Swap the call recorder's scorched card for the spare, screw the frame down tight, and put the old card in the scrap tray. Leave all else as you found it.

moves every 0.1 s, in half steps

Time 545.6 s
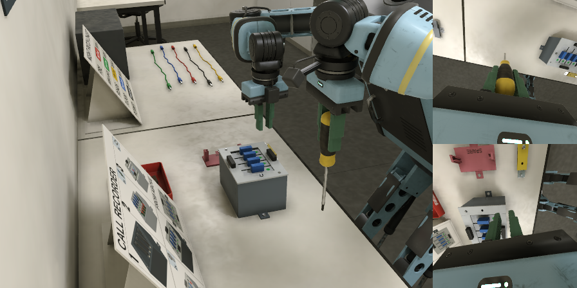C529 R525639526500600500590500543017e518591603 L545602432500600500474500596029e607570392

R507502547502464499500
R506500545502464499500
R504498546500462500500
R504500546500462500500
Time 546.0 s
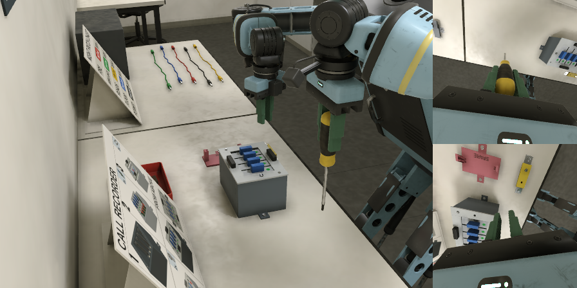C529 R527639537500600500572500569017e520591613 L545602432500600500474500596029e607570392

R505502542502466499500
R504500524502480499500
R501500508
hold
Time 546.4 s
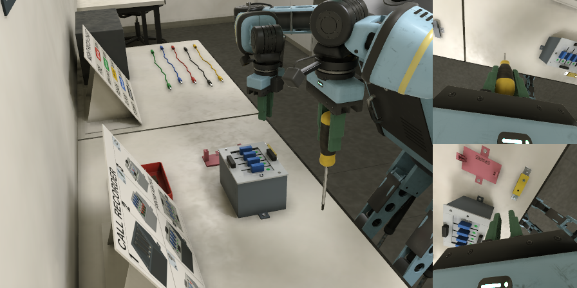C529 R527639542500600500563500578017e521592618 L545602432500600500474500596029e607570392

hold
R503500518500486500500
R506500539500470500500
R506500545500464500500
